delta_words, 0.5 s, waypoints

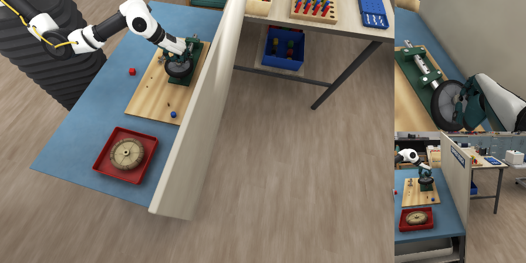R -91 537 599, -1 100 -1, 99 1 13, 7, tips 18 31 107, 18 63 108, 7 44 74, -10 40 64, -22 40 57. Base. Camera 647, -2 89 45, 100 2 0

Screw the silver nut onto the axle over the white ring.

R right 3 away 2 tipaway 1 ccw 49t500500500i500500500m500500500r500500502l501499503 B500500500
